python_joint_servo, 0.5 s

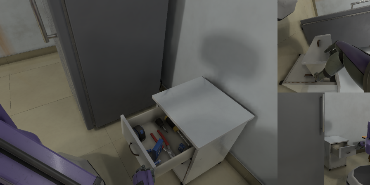R joints 93 61 53 61 -91 -168, 214 -436 89, 63 -30 -72, 64 72 26, 51, tips 15 -1 122, 16 94 121, 6 36 86, -9 31 78, -18 32 70. Torso joints 269. Camera -80 -477 798, 71 20 -67, 28 -96 0
arm.servo_j([1.628, 1.067, 0.053, 1.067, -1.586, -2.924])
arm.gripper.move(0.051)
arm.move_thumb(0.015, -0.001, 0.122)
arm.move_index(0.016, 0.094, 0.121)
arm.move_middle(0.006, 0.036, 0.086)
arm.move_ring(-0.009, 0.031, 0.078)
arm.move_little(-0.018, 0.032, 0.070)
torso.move(0.269)

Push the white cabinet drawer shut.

arm.servo_j([1.604, 1.076, 0.058, 1.071, -1.557, -2.905])
arm.move_thumb(0.014, -0.001, 0.122)
arm.move_little(-0.018, 0.032, 0.071)
